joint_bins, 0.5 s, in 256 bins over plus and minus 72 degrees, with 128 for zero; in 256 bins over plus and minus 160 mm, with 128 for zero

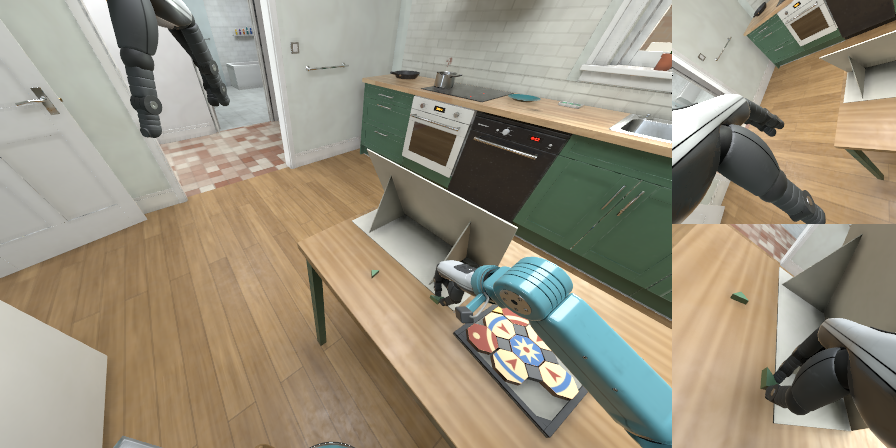R joints 33 37 -35 121 32 -81 27, 475 -174 65, 0 -1 -100, 93 36 0, 0, tips 15 35 124, 17 55 125, 6 45 63. L joints 122 50 -56 114 92 -115 61, 401 236 468, 0 0 -100, -100 0 0, 96, tips 15 12 123, 21 -106 124, 4 -106 125. Torso joints 298. Base. Camera 154 16 541, 73 14 -67, 19 -98 0

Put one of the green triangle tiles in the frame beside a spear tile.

125 157 136 105 201 153 36 0 128 129 128 128 128 128 128 128 128 128 128 128 128 128 128 128 255 128 128 128 128 128 128 128 128 128 128 128 128 128
